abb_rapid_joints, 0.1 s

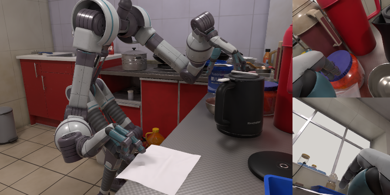R joints 18 8 50 103 117 -38 -81, 553 -637 815, 94 -1 -35, 34 -21 92, 14, tips 22 34 153, 23 82 155, 9 54 93. L joints 78 12 -44 116 17 -115 50, 692 -49 961, 0 0 -100, -100 0 0, 119, tips 21 14 152, 30 -130 154, 6 -130 154. Torso joints 396. Camera 835 -1131 1141, -43 86 -27, 89 45 -2
T_ROB_R: MoveAbsJ [18.4,8.4,50.0,102.6,116.8,-37.6,-81.3], vmax, fine, tool0;
T_ROB_R: g_MoveTo 14.4;
T_ROB_R: Set_thumb [21.7,33.5,153.1];
T_ROB_R: Set_index [23.4,82.5,154.8];
T_ROB_R: Set_middle [8.5,54.2,93.2];
T_ROB_L: MoveAbsJ [77.8,11.6,-43.6,115.7,17.2,-114.5,49.9], vmax, fine, tool0;
T_ROB_L: g_MoveTo 119.0;
T_ROB_L: Set_thumb [21.5,13.5,151.9];
T_ROB_L: Set_index [29.9,-129.6,153.6];
T_ROB_L: Set_middle [5.8,-130.1,154.5];
Set_torso [395.7];

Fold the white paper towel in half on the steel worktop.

T_ROB_R: MoveAbsJ [18.3,6.7,50.2,104.3,115.5,-35.2,-81.6], vmax, fine, tool0;
T_ROB_R: g_MoveTo 9.3;
T_ROB_R: Set_thumb [21.7,37.5,153.1];
T_ROB_R: Set_index [23.4,78.0,154.8];
T_ROB_R: Set_middle [8.5,54.6,93.1];
T_ROB_L: MoveAbsJ [77.8,11.6,-43.6,115.8,17.2,-114.5,49.9], vmax, fine, tool0;
